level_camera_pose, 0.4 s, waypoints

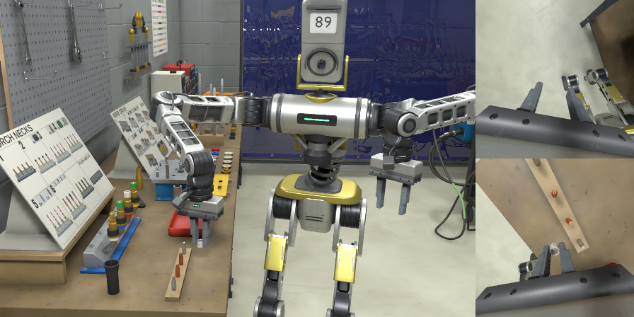R -90 550 1086, 0 100 0, -95 0 33, 18. L 380 436 1054, 0 100 0, -72 0 69, 47. Base. Camera 618, 0 29 96, 100 -1 0
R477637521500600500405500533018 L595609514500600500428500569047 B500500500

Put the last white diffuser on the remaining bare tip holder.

R444618521500600500405500533009
